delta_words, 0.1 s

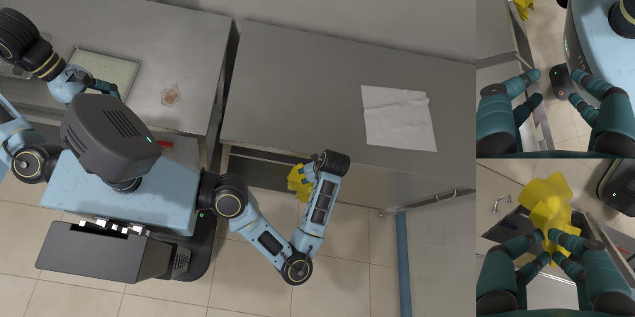R 335 905 280, 1 99 13, -96 5 -27, 0, tips 18 -18 129, 19 -3 128, -19 2 132, -19 -14 131. L -251 589 319, 53 82 -24, -41 0 -91, 36, tips 19 26 131, 19 -26 131, -19 -26 131, -19 26 131. Camera 1822, 9 93 35, 100 -9 0

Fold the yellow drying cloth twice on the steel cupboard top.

R up 24t500515494i500479485m500470479r500530483 L up 24 close 1t500500500i500500500m500500500r500500500
